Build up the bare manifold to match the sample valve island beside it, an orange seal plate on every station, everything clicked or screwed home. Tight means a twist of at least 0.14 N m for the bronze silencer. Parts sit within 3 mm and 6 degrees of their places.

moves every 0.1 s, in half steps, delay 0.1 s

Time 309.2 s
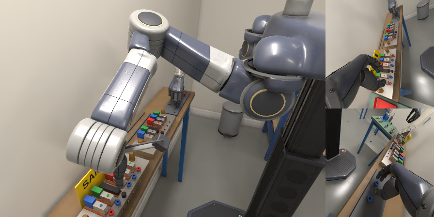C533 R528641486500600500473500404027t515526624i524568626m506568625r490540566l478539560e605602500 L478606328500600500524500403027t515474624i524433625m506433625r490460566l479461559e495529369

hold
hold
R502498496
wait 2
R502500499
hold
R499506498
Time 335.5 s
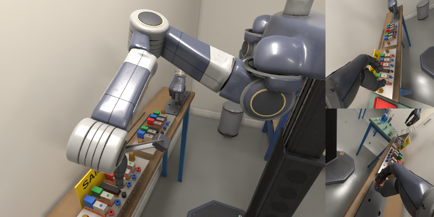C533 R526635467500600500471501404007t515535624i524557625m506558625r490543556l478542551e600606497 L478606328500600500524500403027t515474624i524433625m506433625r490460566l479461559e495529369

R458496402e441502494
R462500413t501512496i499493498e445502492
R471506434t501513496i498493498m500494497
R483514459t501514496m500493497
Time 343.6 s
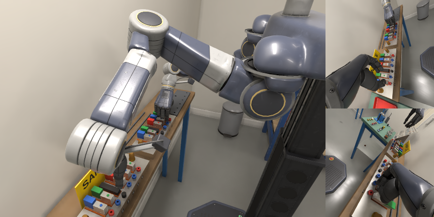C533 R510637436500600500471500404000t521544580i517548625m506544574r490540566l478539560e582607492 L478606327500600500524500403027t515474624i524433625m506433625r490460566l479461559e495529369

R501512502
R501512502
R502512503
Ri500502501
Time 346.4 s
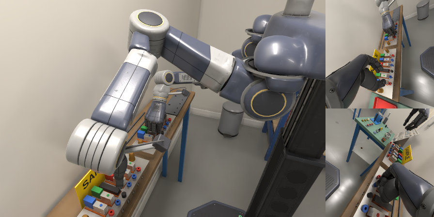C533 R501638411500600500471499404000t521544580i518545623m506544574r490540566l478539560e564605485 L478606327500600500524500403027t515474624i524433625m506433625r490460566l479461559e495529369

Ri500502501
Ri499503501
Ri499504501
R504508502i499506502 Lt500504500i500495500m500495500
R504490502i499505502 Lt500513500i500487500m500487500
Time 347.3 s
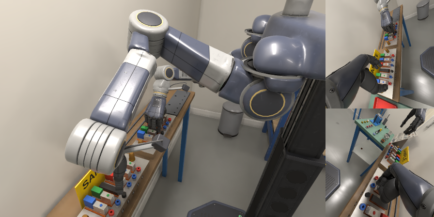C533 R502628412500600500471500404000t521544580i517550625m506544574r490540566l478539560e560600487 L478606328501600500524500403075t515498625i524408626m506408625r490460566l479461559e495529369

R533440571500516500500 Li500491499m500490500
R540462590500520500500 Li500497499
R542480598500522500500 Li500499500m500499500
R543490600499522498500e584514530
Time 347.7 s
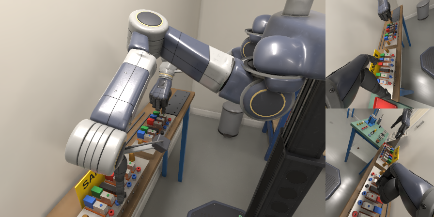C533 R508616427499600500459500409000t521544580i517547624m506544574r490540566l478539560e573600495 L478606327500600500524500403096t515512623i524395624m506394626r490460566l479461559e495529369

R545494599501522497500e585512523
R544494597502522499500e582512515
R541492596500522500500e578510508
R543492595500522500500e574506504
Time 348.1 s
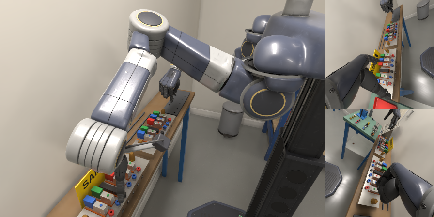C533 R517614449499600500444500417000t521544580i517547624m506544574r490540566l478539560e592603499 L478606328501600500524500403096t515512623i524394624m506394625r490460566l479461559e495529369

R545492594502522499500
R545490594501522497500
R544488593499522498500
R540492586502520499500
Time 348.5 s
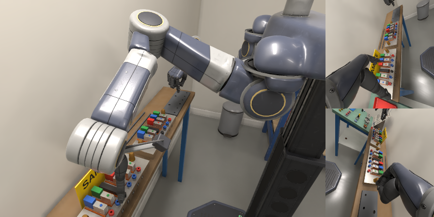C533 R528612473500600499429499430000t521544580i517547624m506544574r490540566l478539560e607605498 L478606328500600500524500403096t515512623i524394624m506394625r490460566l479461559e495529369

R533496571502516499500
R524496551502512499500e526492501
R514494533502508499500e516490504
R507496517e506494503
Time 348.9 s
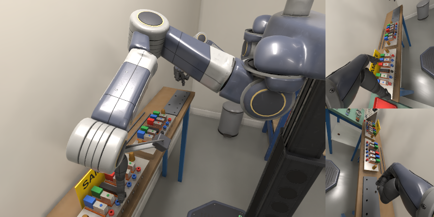C533 R533611485500600500423500436000t521544580i517547624m506544574r490540566l478539560e613604497 L478606328500600500524500403096t515512623i524394624m506394625r490460566l479461559e495529369

R504498502500500500500e501498502
hold
hold
R502500499
hold
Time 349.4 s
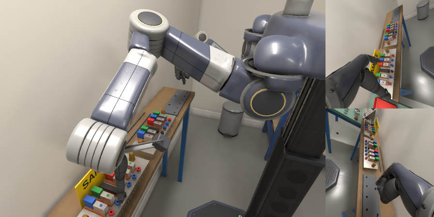C533 R534611486500600500423500437000t521544580i517547624m506544574r490540566l478539560e614604497 L478606328500600500524500403096t515512623i524394624m506394625r490460566l479461559e495529369

Rt500501502i499504501
Rt499499516i498518504m499501511r500499505l500500501
Rt497482537i497537504m498514534r499501524l501497514
Rt495454541i501548501m498537547r498527550l499510538
Rt496449526i504538498m499557537r498554549l495543546
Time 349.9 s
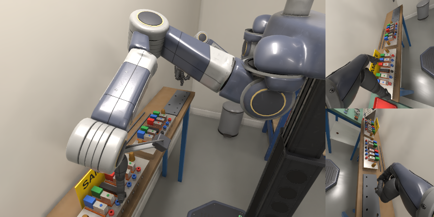C533 R534611486500600500423500437025t518528617i515579629m504556609r489542594l478536578e614604497 L478606328500600500524500403096t515512623i524394624m506394625r490460566l479461559e495529369

Rt497462506i505525496m500549516r498563528l493562528
Rt499483498i504512497r500535507l496551505
Rt499493498m500510499r500516498l499525494
Ri501503499r500508498l501509496
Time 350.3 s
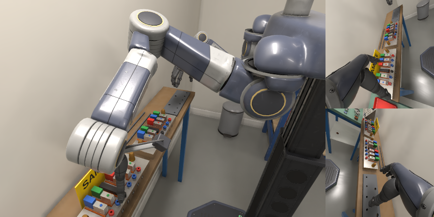C533 R534611486500600500423500437096t515489623i521605624m504606625r488601623l473600605e614604497 L478606328500600500524500403096t515512623i524394624m506394625r490460566l479461559e495529369

Rl500506497
hold
hold
hold
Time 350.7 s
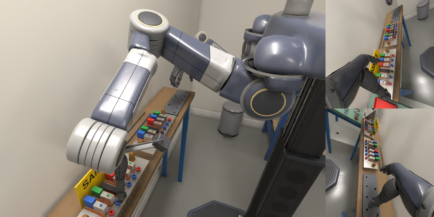C533 R534611486500600500423500437096t515488623i521605624m504606625r487607621l472605602e614604497 L478606328500600500524500403096t515512623i524394624m506394625r490460566l479461559e495529369

hold
hold
hold
hold
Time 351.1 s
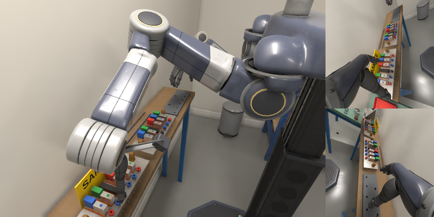C533 R534611486500600500423500437096t515488623i521605624m504606625r487607621l472605602e614604497 L478606328500600500524500403096t515512623i524394624m506394625r490460566l479461559e495529369

hold
hold
hold
hold
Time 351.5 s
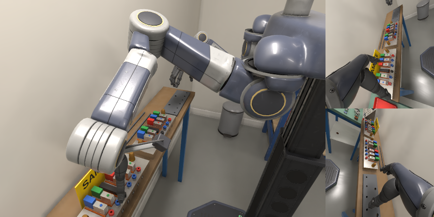C533 R534611486500600500423500437096t515488623i521605624m504606625r487607621l472605602e614604497 L478606328500600500524500403096t515512623i524394624m506394625r490460566l479461559e495529369

done
